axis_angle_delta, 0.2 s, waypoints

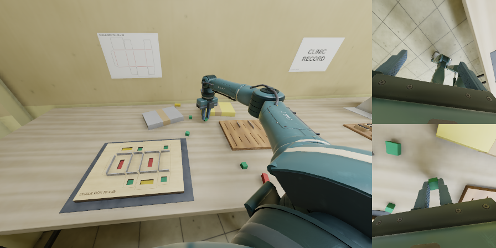R 557 -500 39, 0 0 -100, -16 -99 0, 19. L 360 369 127, 0 0 -100, 30 -95 0, 110. Base. Head -34 35. Camera 102 -50 424, 68 -46 -57, -56 -83 0

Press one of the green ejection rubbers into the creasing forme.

right position: -0.3 1.1 2.4; rotation: 0.00 0.00 -1.00 0.5; gripper: 0.0
left position: 0.0 0.0 0.0
base: 0.0 0.0 0.0
